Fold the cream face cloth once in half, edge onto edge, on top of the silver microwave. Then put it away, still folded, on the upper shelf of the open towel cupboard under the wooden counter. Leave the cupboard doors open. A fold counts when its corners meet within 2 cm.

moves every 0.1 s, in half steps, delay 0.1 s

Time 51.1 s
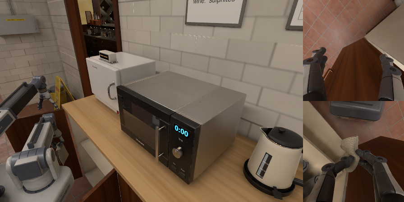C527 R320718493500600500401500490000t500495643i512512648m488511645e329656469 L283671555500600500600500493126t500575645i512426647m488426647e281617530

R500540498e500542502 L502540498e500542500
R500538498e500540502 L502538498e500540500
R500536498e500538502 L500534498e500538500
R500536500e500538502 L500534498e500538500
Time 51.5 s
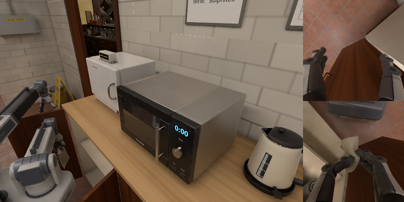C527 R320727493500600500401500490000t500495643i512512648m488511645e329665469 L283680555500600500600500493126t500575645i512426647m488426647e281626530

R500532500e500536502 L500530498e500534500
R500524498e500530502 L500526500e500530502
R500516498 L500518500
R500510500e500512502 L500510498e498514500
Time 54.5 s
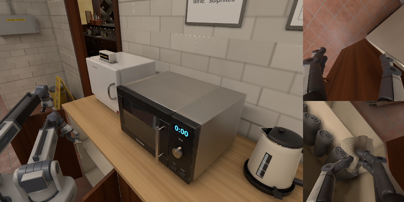C527 R353714509553585504415552504000t500494644i512511647m488511644e328663482 L283687555500600500600500493126t500575645i512426647m488426647e281633530

R568494514504508464500
R570496510502510466500
R570498502500512468500
R570500494498516470500
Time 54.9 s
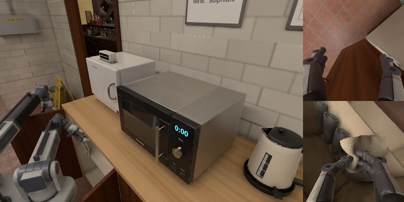C527 R368713511572570500430571510000t500494644i512511647m488511644e331669487 L283687555500600500600500493126t500575645i512426647m488426647e281633530

R570500488498520472500
R564504480496524476500
R558506474494526480500
R552510468494530484500
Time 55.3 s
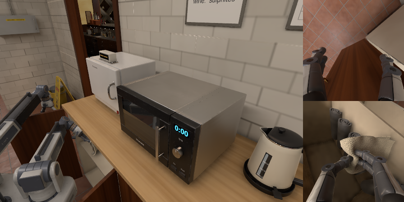C527 R382714507581556485446582518000t500493645i512510647m488511644e337677491 L283687555500600500600500493126t500575645i512426647m488426647e281633530

R548512462494534490500
R544518458496534494500
R542522458498534498500
R542526456500536504500
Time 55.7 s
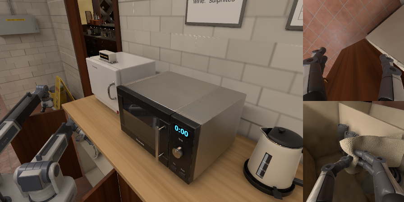C527 R391718498578551464456586527000t500494644i512510647m488511644e347682495 L283687555500600500600500493126t500575645i512426647m488426647e281633530

R540530454502536510500
R536530458502530510500
R532526464504526510500
R524518472504520508500
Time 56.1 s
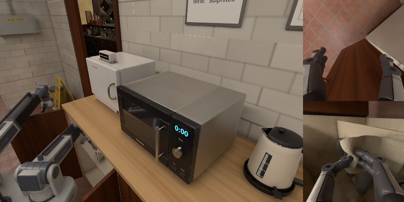C527 R399725489564557449457582538000t500494644i512510647m488511644e359685495 L283687555500600500600500493126t500575645i512426647m488426647e281633530

R516510482502512506500
R506504490500506502500
hold
hold
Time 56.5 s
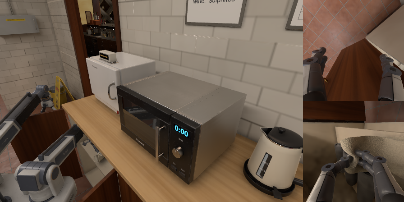C527 R401727486560559446458581541000t500494644i512510647m488511644e363685495 L283687555500600500600500493126t500575645i512426647m488426647e281633530

hold
R500498500502502500500
R502500498
R508504492504502502500
R514510482506504506500
R522516472508506510500
